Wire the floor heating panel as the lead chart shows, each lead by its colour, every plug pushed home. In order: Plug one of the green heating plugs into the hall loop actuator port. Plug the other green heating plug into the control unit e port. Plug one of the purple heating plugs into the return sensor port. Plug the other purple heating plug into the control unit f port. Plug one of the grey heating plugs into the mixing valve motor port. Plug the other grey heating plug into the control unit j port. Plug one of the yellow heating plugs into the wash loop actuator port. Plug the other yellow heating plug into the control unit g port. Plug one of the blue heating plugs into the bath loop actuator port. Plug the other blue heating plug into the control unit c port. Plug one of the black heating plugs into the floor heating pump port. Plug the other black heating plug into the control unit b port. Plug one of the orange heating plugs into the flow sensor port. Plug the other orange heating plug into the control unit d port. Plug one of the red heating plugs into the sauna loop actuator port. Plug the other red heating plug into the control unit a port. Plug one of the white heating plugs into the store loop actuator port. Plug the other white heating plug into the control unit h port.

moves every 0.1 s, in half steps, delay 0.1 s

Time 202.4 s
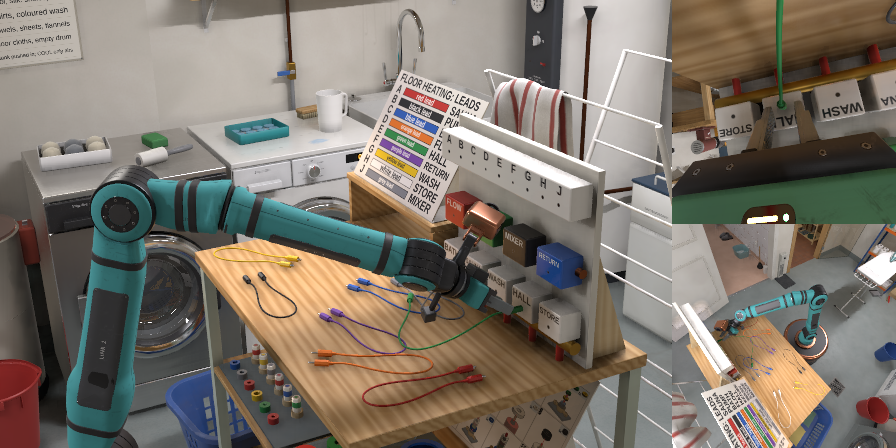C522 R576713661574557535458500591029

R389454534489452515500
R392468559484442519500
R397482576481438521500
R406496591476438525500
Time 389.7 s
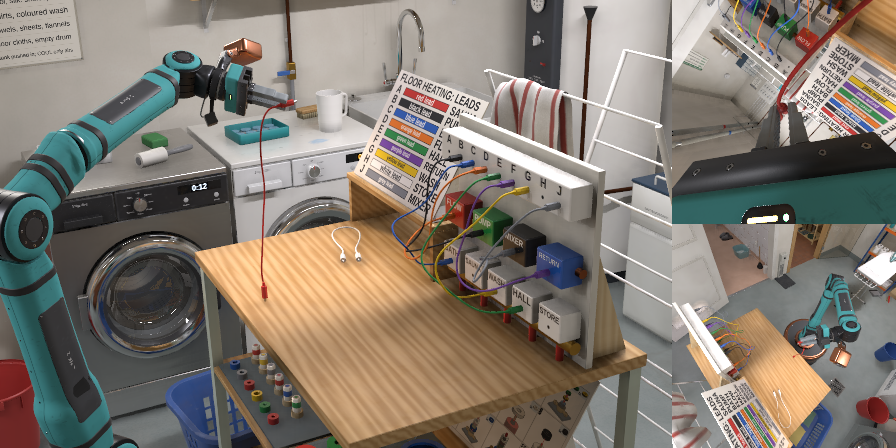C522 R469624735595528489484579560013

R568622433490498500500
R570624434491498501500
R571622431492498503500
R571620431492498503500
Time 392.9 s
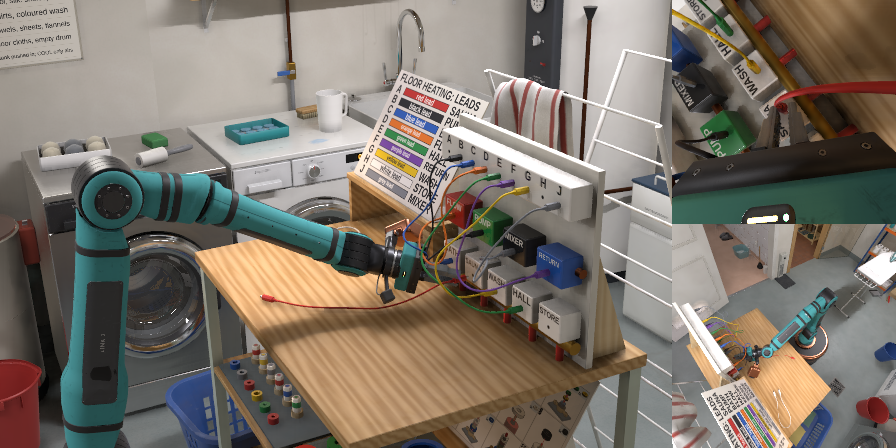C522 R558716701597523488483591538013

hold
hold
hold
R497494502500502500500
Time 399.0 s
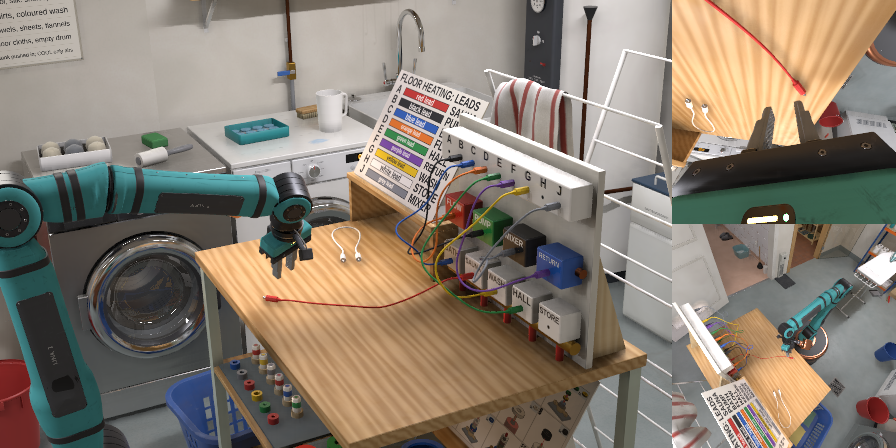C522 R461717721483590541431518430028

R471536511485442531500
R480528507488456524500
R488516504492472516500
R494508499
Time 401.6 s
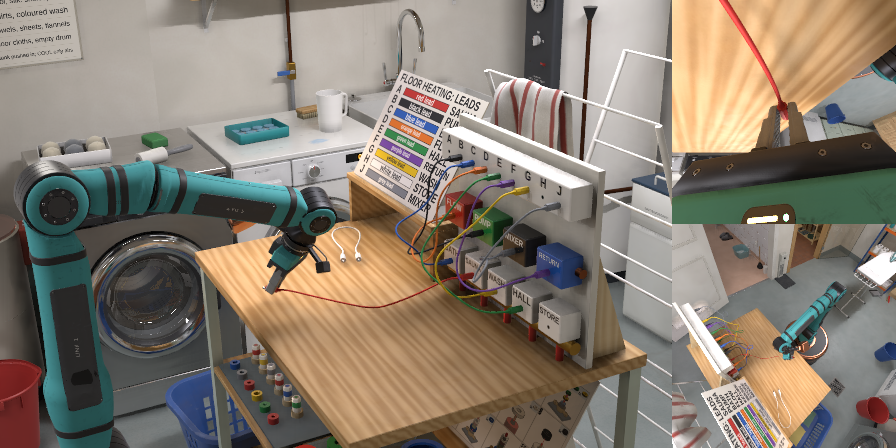C522 R455727723455587520459500409013

R500466500
hold
hold
hold
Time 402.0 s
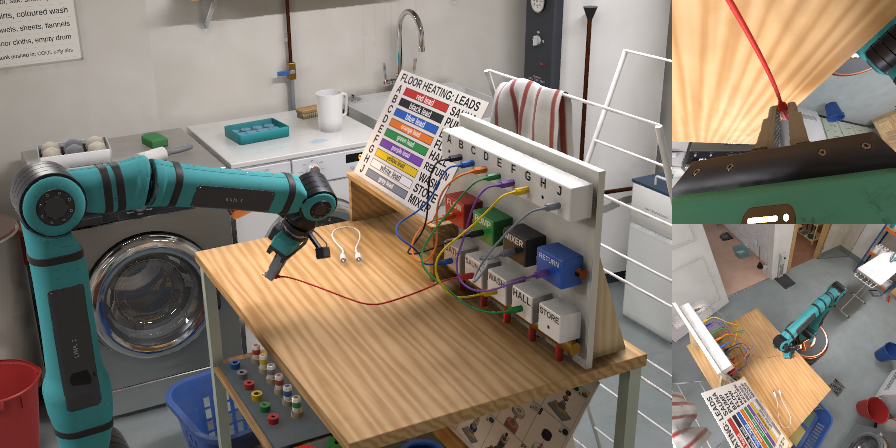C522 R455720723455587520459500409013

R508486501500508500500
R524472505500520500500
R543454508500536500500
R559440509502550499500
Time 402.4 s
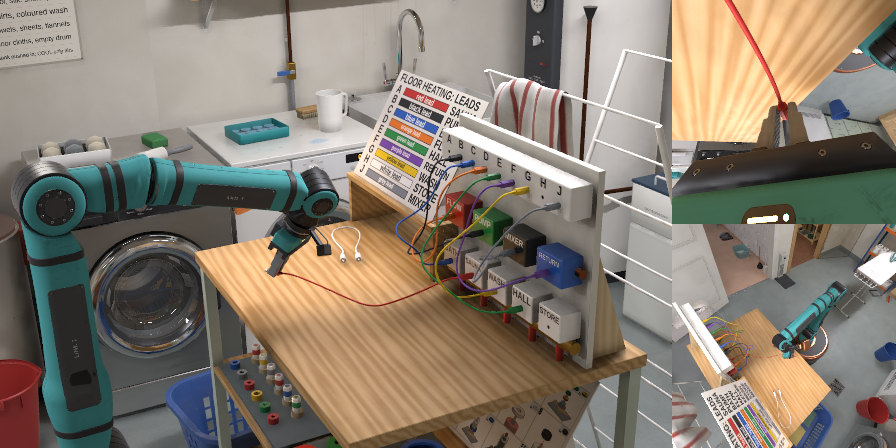C522 R457717724456587523453499412013

R571430510502558499500
R579422509502564499500
R584424510500566497500
R587424511500566497500
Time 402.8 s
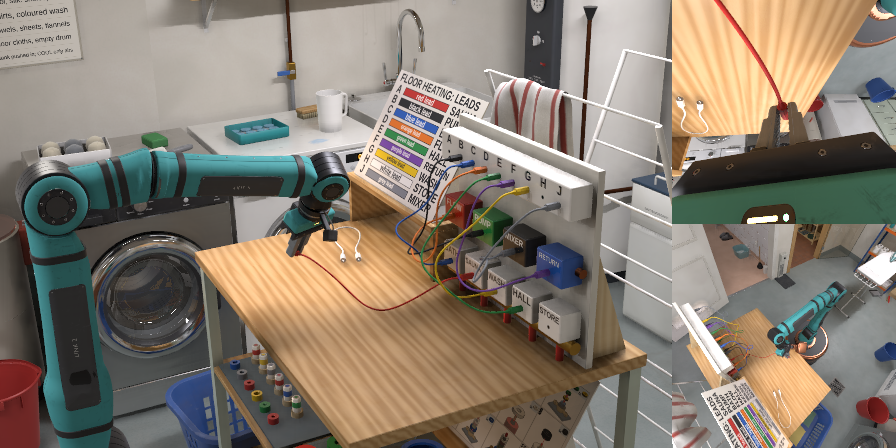C522 R468707726464587535429499430013

R588422508500568497500
R588418505502568499500
R586418502502568499500
R582418500502568499500
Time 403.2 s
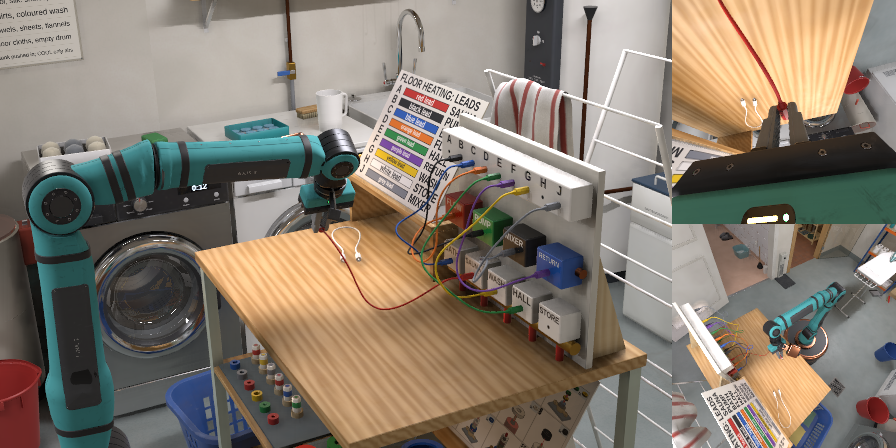C522 R485692727483587547405499468013

R579422497500568497500
R578424495500568497500
R580426494500568497500
R581426493500570497500
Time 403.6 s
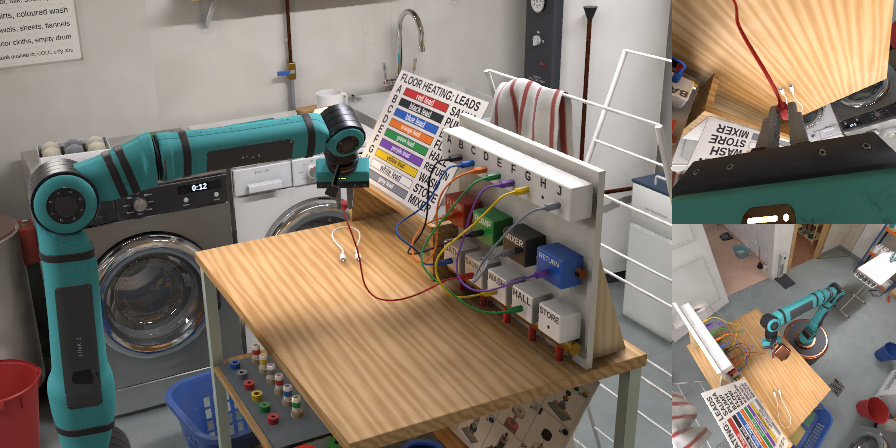C522 R500679726503587549400499508013

R580424491500570497500
R580422491500570497500
R577422490500570497500
R576424489500570497500
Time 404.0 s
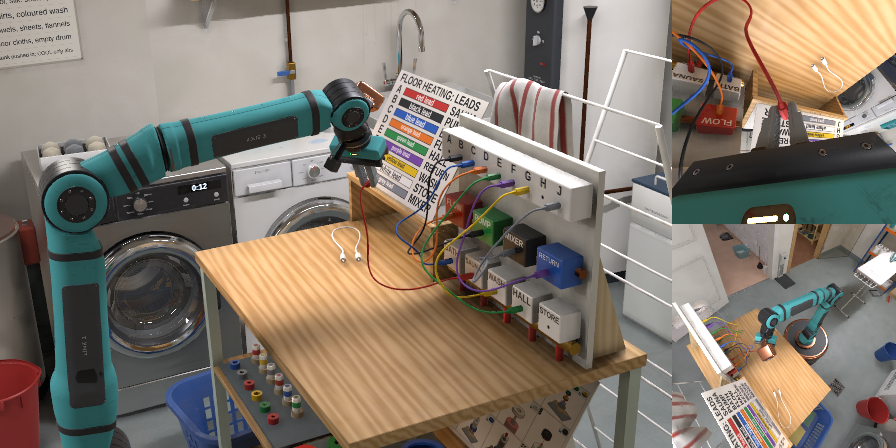C522 R512668725521587545410499543013

R577426483498570497500
R576430479498570497500
R583440484498564497500
R587454493500556497500
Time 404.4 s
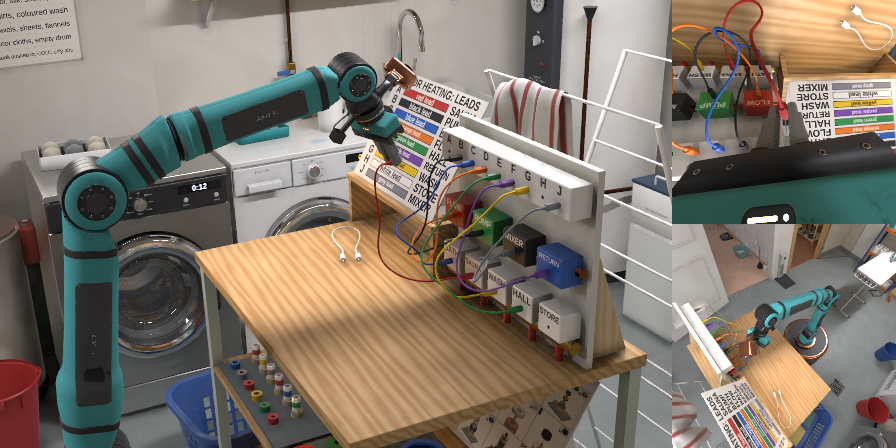C522 R527654722539587530440499580013

R589478507500540497500
R582502517499524498500
R567516520
R549518519
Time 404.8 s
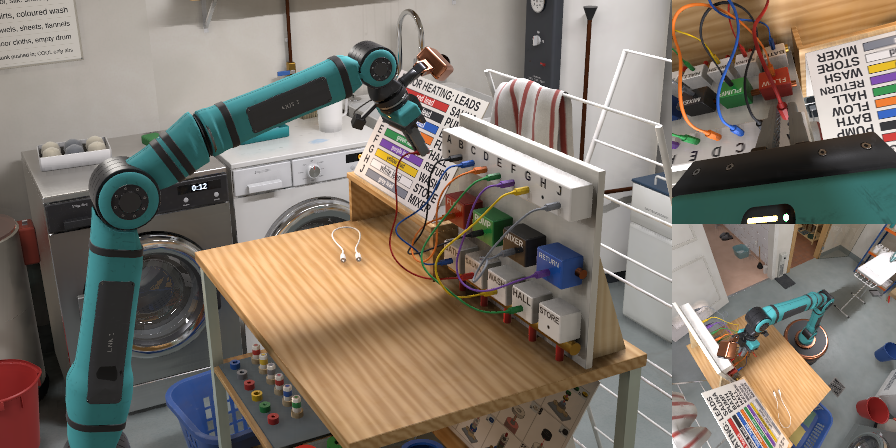C522 R542651723545587521459499591013

R528512512
hold
hold
hold
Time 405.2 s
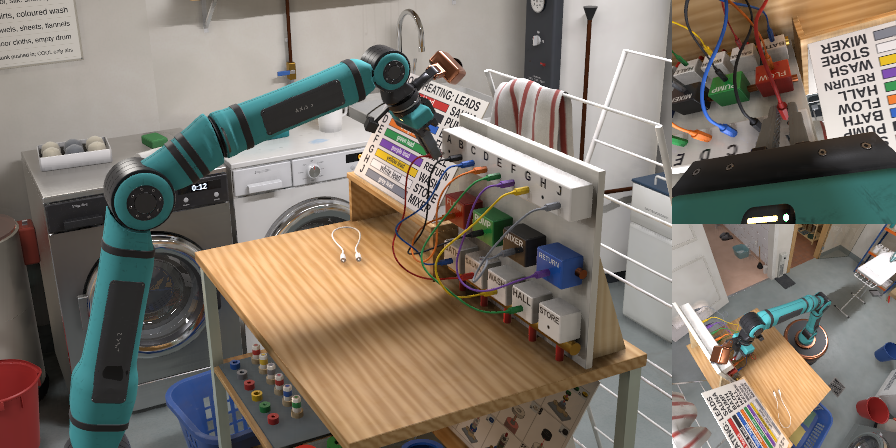C522 R548653725545587520460500591013

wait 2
R501494502
R504492502
R510494507
R514496509
R518496511
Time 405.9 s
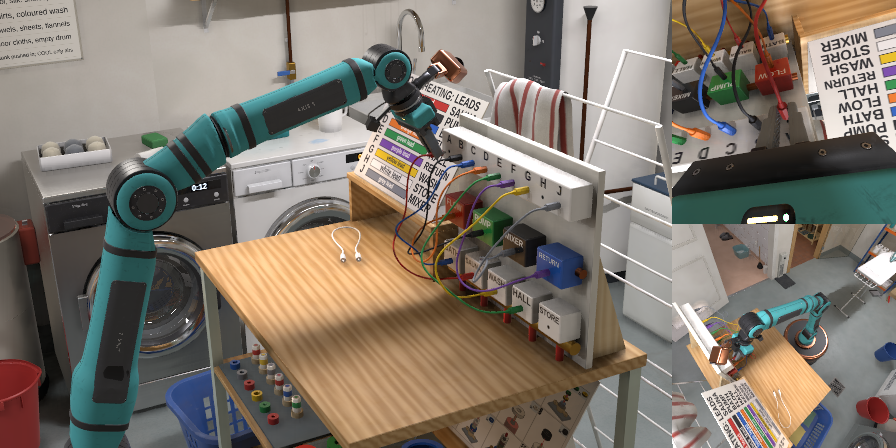C522 R549653725545587520460500591013

R520496510500500497500
R520498510
R520498510
R518498507
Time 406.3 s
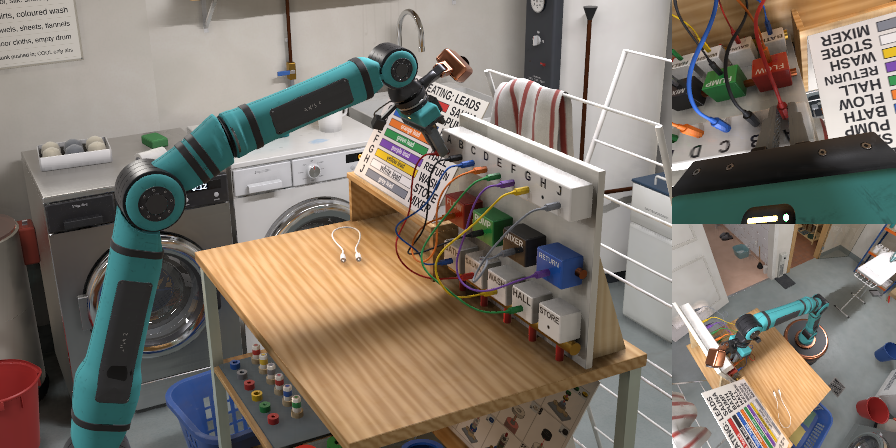C522 R552653727545587520459500591013

R511498505
hold
hold
R505496504
R501496502502500496516
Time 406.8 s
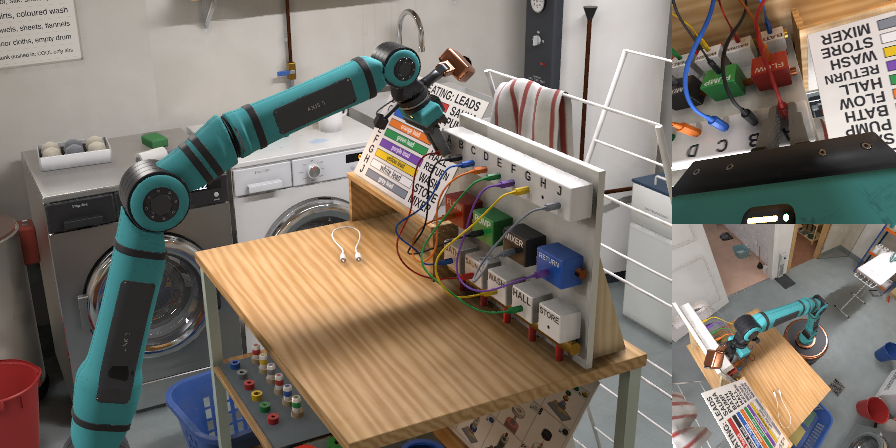C522 R553653727545587520459500591013

hold
hold
hold
R492492496
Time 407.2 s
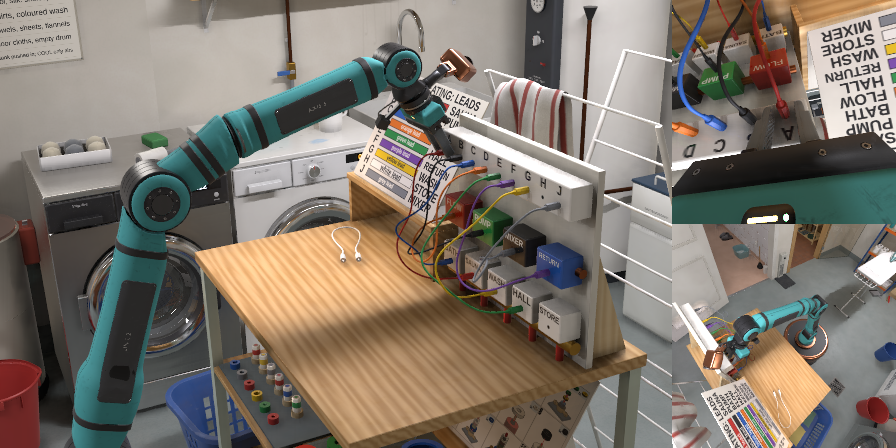C522 R554653728545587520459500591029

R482480493
R469462488500502500500
R443448483500508497500
R421450483502516496500
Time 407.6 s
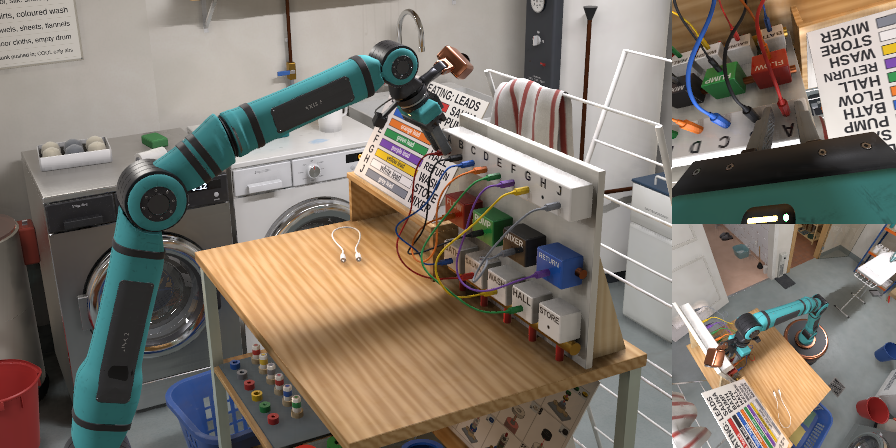C522 R551650727546587520460500592029

R407488501502530493500
R408532523503544490500
R412570539500554490500
R416588544500558490500
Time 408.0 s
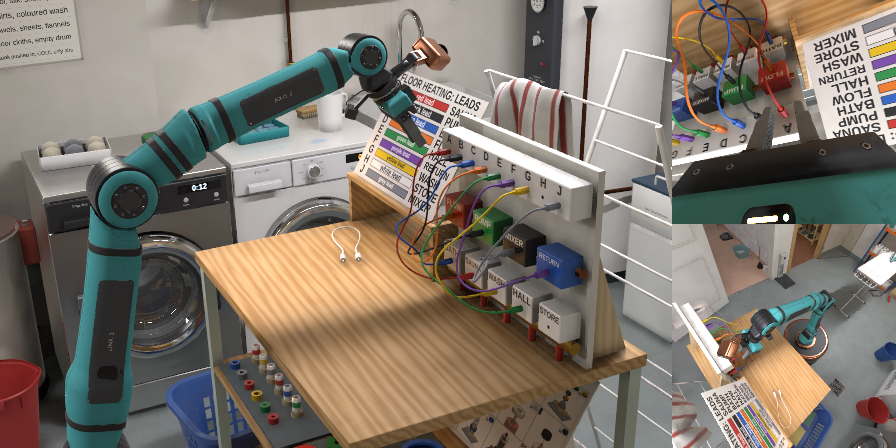C522 R539646725550585516471500596029

R417592546500558490500
R418594547500558490500
R422594549500560493500
R427594553498560494500
